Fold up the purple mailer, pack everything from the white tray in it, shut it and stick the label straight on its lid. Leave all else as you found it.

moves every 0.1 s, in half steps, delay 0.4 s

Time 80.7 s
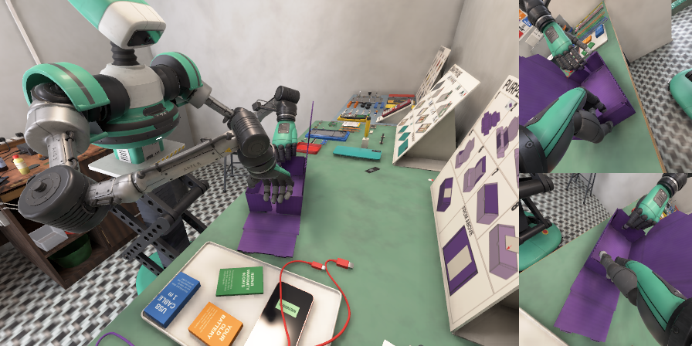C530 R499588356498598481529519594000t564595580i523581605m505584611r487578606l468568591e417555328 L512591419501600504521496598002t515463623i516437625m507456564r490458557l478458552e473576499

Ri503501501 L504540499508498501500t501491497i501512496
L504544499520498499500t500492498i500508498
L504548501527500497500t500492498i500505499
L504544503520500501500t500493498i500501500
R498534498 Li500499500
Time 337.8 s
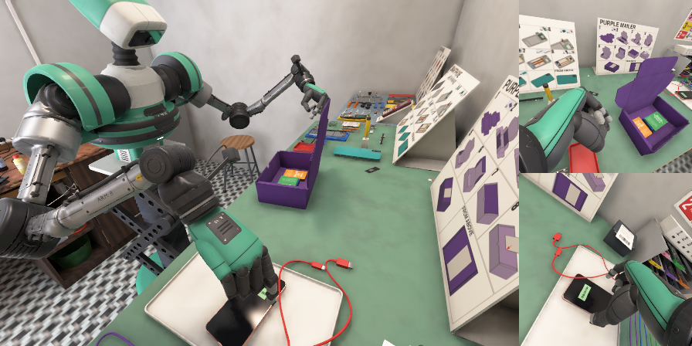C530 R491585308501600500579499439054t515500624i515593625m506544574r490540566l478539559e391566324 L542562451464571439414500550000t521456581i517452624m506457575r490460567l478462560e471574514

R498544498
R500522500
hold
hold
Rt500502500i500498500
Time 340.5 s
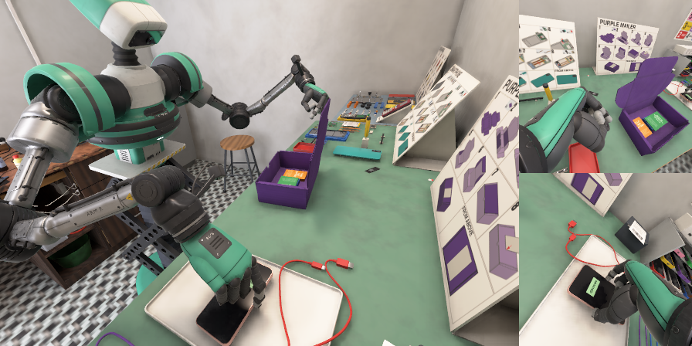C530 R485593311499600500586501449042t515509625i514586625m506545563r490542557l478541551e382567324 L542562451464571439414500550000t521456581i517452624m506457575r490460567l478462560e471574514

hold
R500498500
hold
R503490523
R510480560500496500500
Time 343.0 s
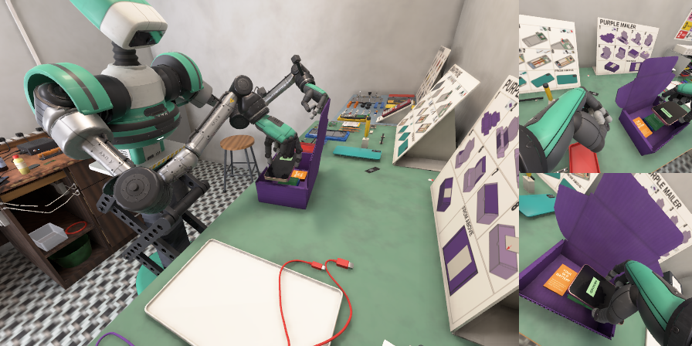C530 R513577396499600500594501465042t515509625i515586625m506545563r490542556l478541551e433568354 L542562451464571439414500550000t521456581i517452624m506457575r490460567l478462560e471574514

R499526496500500500500t500510500i501489500
Rt501500500i500500501
Rt500499500i500501500
R500502500t500499500i500501500
Rt500498500i500501500
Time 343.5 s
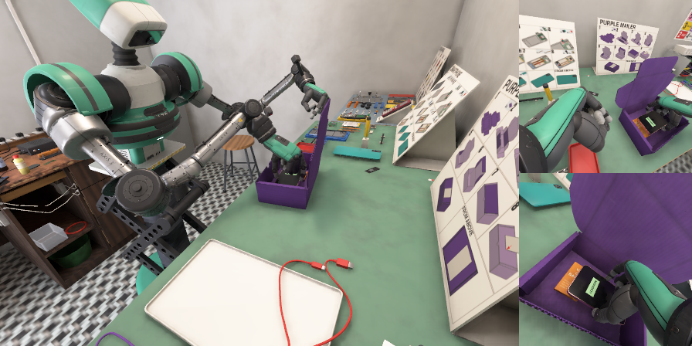C530 R516592400500600501594500465042t515508625i515586625m506545563r490542556l478541551e432570355 L542562451465571439414500550000t521456581i517452624m506457575r490460567l478462560e471574514

Rt500497500i500502500
Rt500494500i500505500m500499504r500500503l500500502
Rt500496500m500499506r500499504l500499503
Rm500500506r500497504l501498506
Rt500499500m500500506r500499505l500499504
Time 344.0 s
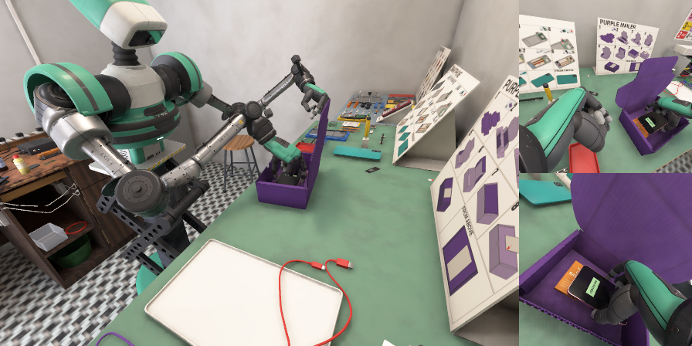C530 R516592400499600500594501465046t515506625i515589626m506545563r490542556l478541551e432571355 L542562451464571439414500550000t521456581i517452624m506457575r490460567l478462560e471574514

Rm500500505r500499504l500500503
Rr500500504l500500502
Rm500500502r500500502
Rr500500502l500500501
Rl501500501
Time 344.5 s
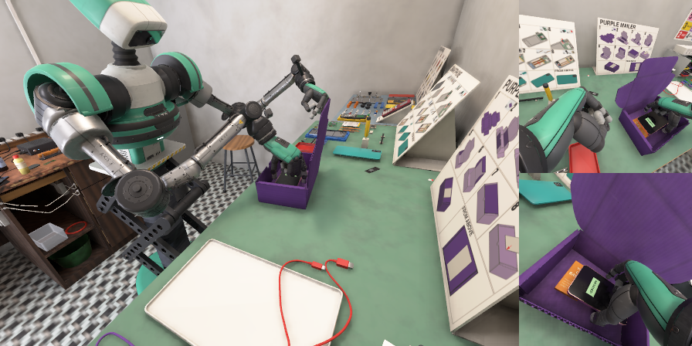C530 R516592400499600501594501465053t515501625i515593626m506544571r490540562l478540557e432571355 L542562451464571439414500550000t521456581i517452624m506457575r490460567l478462560e471574514

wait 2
R498472500
R494440499
R487412492
R482402481t500501500i500499500
R491396475504500499500t500507500i500493500
R508392473508500499500t500510500i500490500e526452489
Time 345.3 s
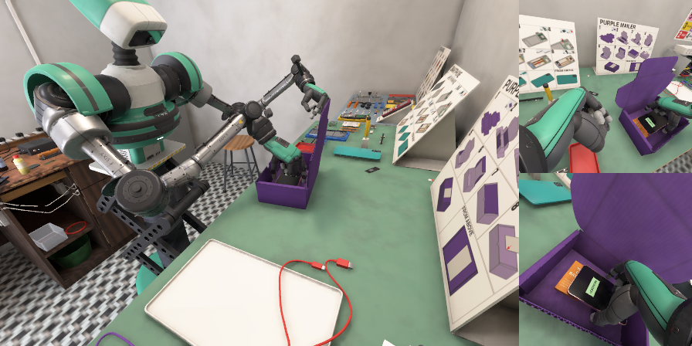C530 R516591399499600501594501465053t515501625i515593626m506544574r490540566l479540559e432570355 L542562451464571439414500550000t521456581i517452624m506457575r490460567l478462560e471574514

R522392473510500499500t500510500i501490500
R530392472512500498500t500510500i501490500e532432490
R532394474512500498500t500509500i500489500e528426488
R532392474512500498500t500509500i500495500e527422492
R534392474512500498500t500499500i500498500e523416493
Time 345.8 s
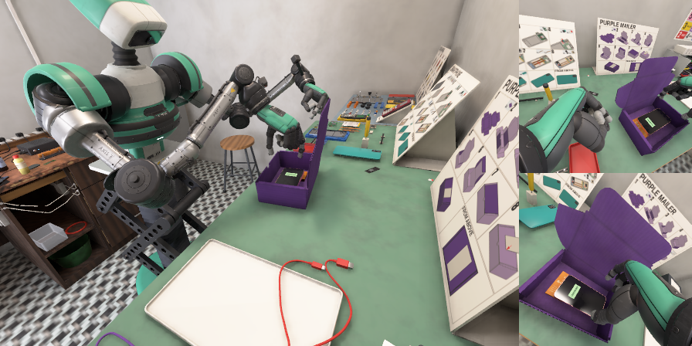C530 R515567395501600503594501465044t515507625i515586626m506544574r490540566l479540559e437562353 L542562451465571439414500550000t521456581i517452624m506457575r490460567l478462560e471574514

R540400471510500497500t501506498i501490498m500500499r500500499e519416496
R563436466507500495500t500502500i500498500m500500501r500501500e512424498
R577476466503500494500t500506499i500495499m499500500e510442503
R558502475t499500500i499503500m500500501r500500501e504468501
hold
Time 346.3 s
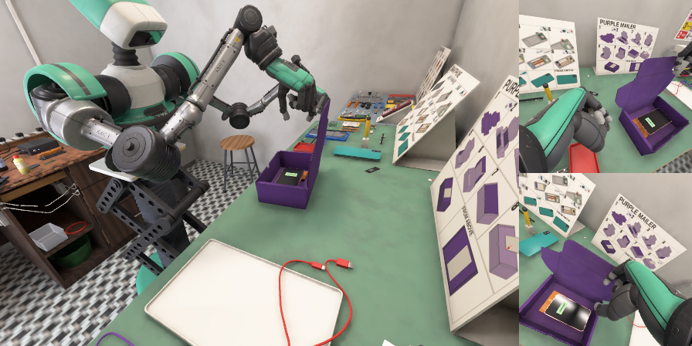C530 R523540389502599514594503466026t515519625i515575626m506544574r490540566l479540559e444544351 L542562451464571439414500550000t521456581i517452624m506457575r490460567l478462560e471574514

R504502499
hold
hold
R498522502500500498500
R496542501501500496500
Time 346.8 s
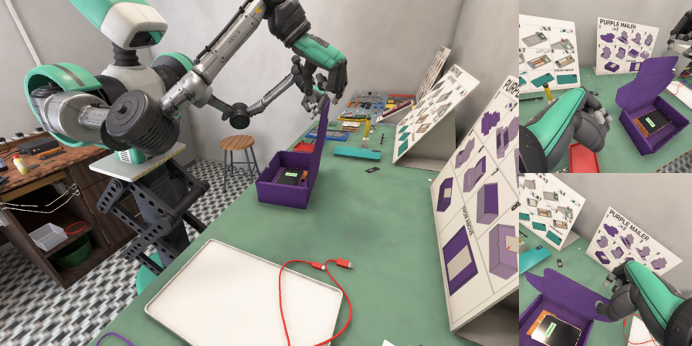C530 R536532383504599517594502466020t515522624i515571625m506544574r490540566l479540559e447531351 L542562451464571439414500550000t521456581i517452624m506457575r490460567l478462560e471574514

R494554499499500496500
R496548499499500496500
R498532502
hold
hold
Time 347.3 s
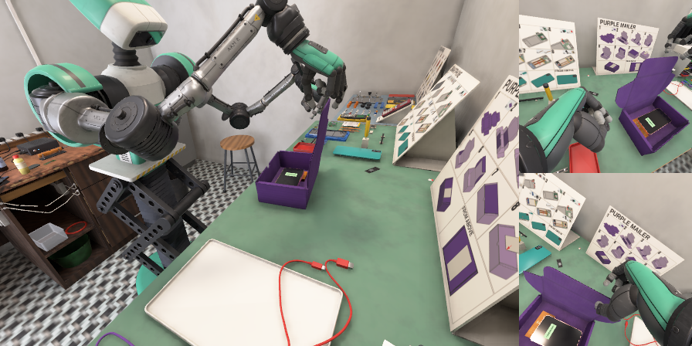C530 R535536383506598517594501466021t515521624i515572625m506544575r490540566l479540559e446534350 L542562451465571439414500550000t521456581i517452624m506457575r490460567l478462560e471574514

Rt500502500i500499500
Rt500504500i500497500
hold
Rt500503500i500497500
Rt500503500i500497500
Rt500503500i500497500
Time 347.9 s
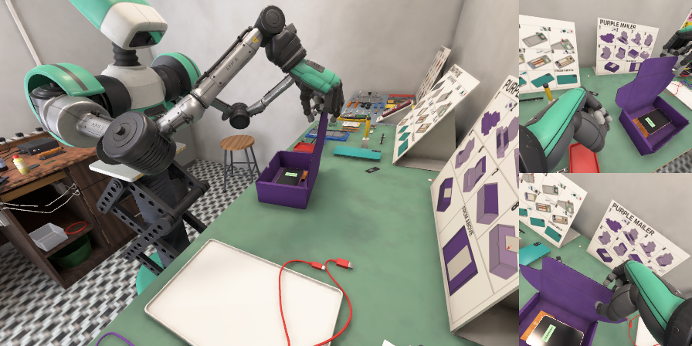C530 R535543383507598516594499466021t515522624i515572625m506544575r490540566l479540559e444539348 L542562451465571439414500550000t521456581i517452624m506457575r490460567l478462560e471574514

Rt500503500i500497500
Rt500503500i500497500
Rt500503500i500497500
Rt500503500i500496500
Rt500503500
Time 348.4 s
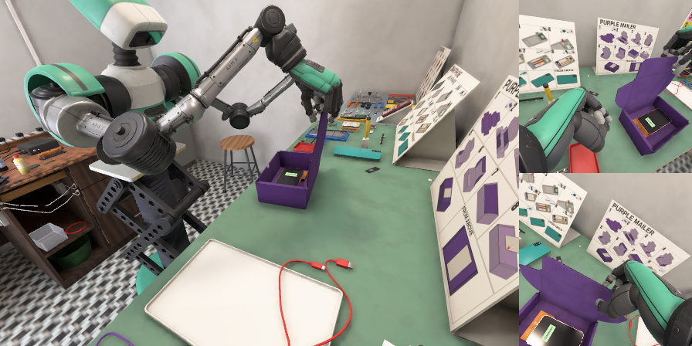C530 R535543383507598516594499466013t515527624i515567625m507544575r490540566l479540559e444539348 L542562451464571439414500550000t521456581i517452624m506457575r490460567l478462560e471574514

Rt500503500i500496500
Rt499503500i500496500
Rt499503500i500496500
Rt500503500i501496500
Rt500503500i500496500
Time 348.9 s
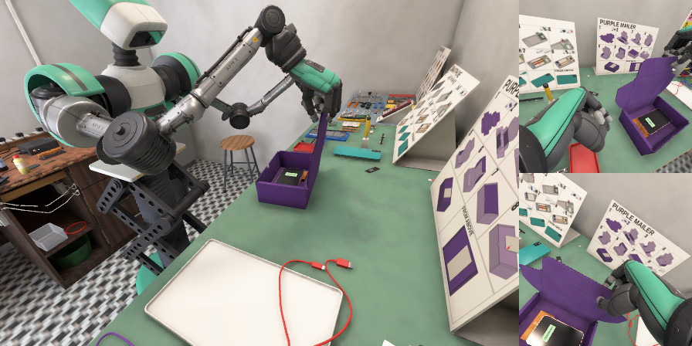C530 R535543383507598516594499466007t515532624i515562625m507544575r490540566l479540559e444539348 L542562451464571439414500550000t521456581i517452624m506457575r490460567l478462560e471574514

Rt500503500i500496500
Rt500503500i500496500
Rt500504500i501495500
Ri500499500
Rt501508497i502490496m500500499r500500499
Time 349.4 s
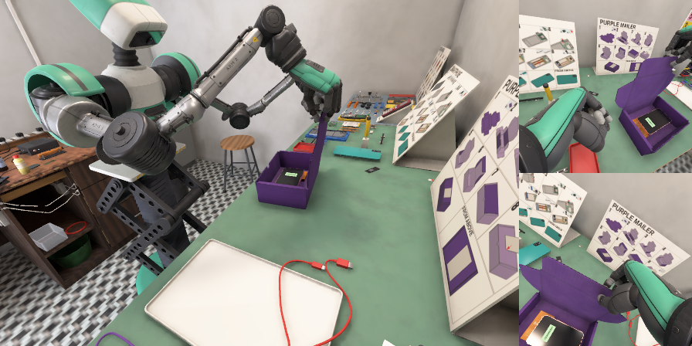C530 R535543383507598516594499466000t515536624i516556625m506544575r490540566l479540559e444539348 L542562451464571439414500550000t521456581i517452624m506457575r490460567l478462560e471574514

Rt502518492i504480490m500500497r500500497l500500498
Rt503528487i505475486
Rt503528487m500500497r500500497l500500497
Rt503528487i505475486m500500497r500500497
R498498500m500500497r500500497l501501498
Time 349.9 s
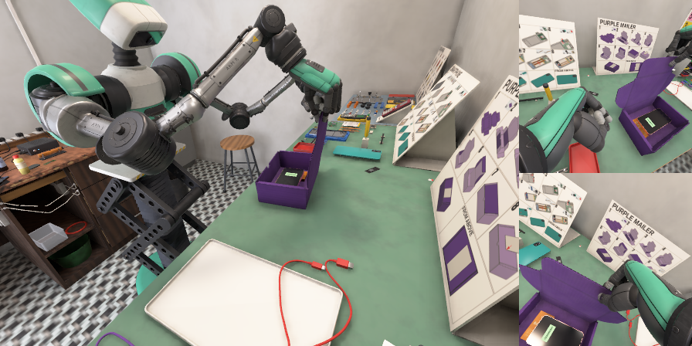C530 R535543383507598516594499466000t515538625i517552626m506544574r490540566l479540559e444539348 L542562451465571439414500550000t521456581i517452624m506457575r490460567l478462560e471574514

R498498500499500496500i505474486m500500497r500500497l501501498
R494498501494500485500
R490498503490500472500t503526488m500500497r500500497l500500498
R483500504487500464500
R481502506487500462500m500500497r500501498l500500498
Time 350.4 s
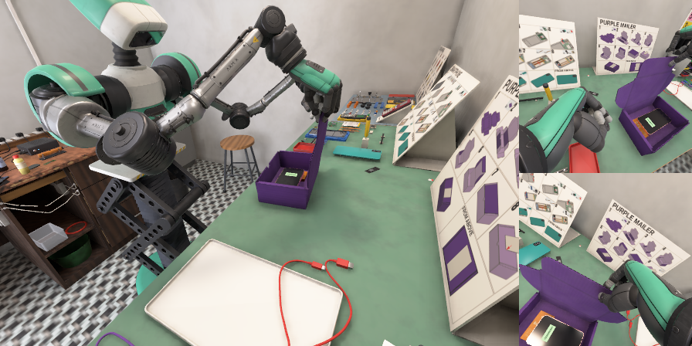C530 R535543383507598516594499466000t515540624i517552625m507544569r490540561l479540555e444539348 L542562451464571439414500550000t521456581i517452624m506457575r490460567l478462560e471574514

R479502507487500464500
R479504507487500464500e462528471
R479508507487500464500i505473486m500501498r499501499l500501499e461528473
R479512507487500464500e461530477
R481516508487500464500
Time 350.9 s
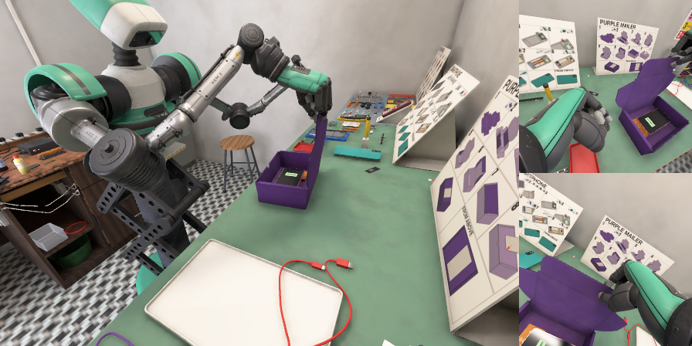C530 R533543384530595508591475466000t515540624i517552625m507544565r491540558l479541552e438546342 L542562451464571439414500550000t521456581i517452624m506457575r490460567l478462560e471574514

R483520508487500464500r500501499
R483524506487500464500
R485528506487500464500
R487534504484500466500
R489540505484500466500e462538495
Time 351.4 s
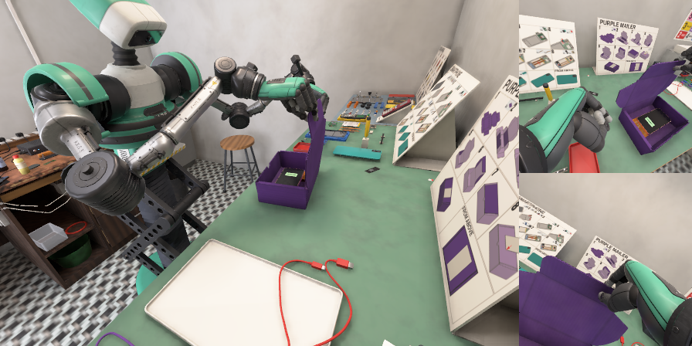C530 R529544385558582497578444471000t515541623i517553626m507545563r490542557l478542551e429553336 L542562451465571439414500550000t521456581i517452624m506457575r490460567l478462560e471574514

R494546503486500466500t503522490r500501500e464538499
R498552500486500466500e467540504
R502558498486502466500e470540510
R504558499488502470500t502515493i504476489
R506534499494500487500t501506498i501492498
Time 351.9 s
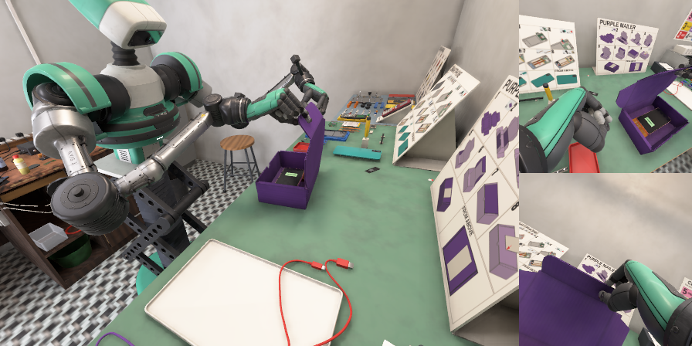C530 R525546387581558489555419479000t515543623i516555626m507545562r490542556l478542551e419562334 L542562451465571439414500550000t521456581i517452624m506457575r490460567l478462560e471574514

R504512499501500504500t500501499i500501500
R504492499504500515500t500500499i500500499
R500484500506500517500t500499500i500499499
R487474504507500521500t500498500i500499499
R472468510509500523500t500494501i500502499m500500502r500499501l500499501
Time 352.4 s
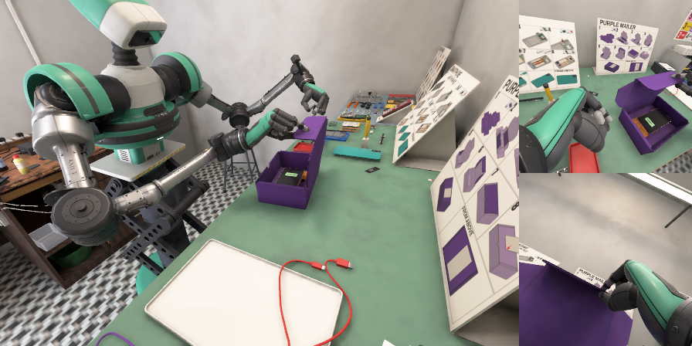C530 R524554387593533485531406488000t515543623i516558627m507545562r490543556l478542551e413570335 L542562451465571439414500550000t521456581i517452624m506457575r490460567l478462560e471574514

R453454518509502523500t500487501i499507498r500500503l501497503
R444452523507500523500t500482501i499514497m500499507r500498505l500498505e517478494
R457464519504500515500t500483501i499516497m500499504r500499503e515482496
Ri500509500m500499507r500497504l500500502
Ri500502501m500500506r500498504l501500502
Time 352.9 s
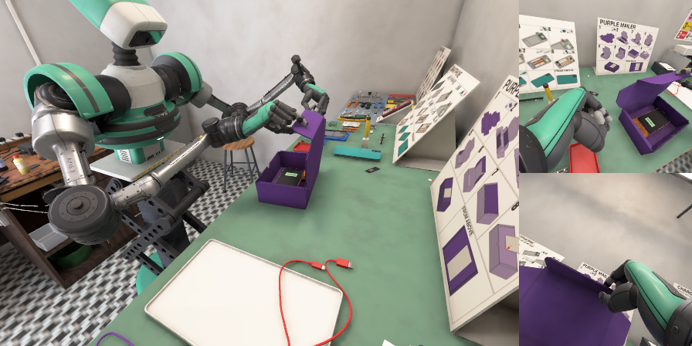C530 R522549388588547487544412483000t515540623i516562627m507545563r490543556l478541551e415567334 L542562451464571439414500550000t521456581i517452624m506457575r490460567l478462560e471574514

Rt500498500i500497502
Rl500500502
Rt500499500r500501501l500500502 Lt500500502i499497502
Rr500501501 Lt499502517i498483504
Rr500501501 Lt497519538i497464504
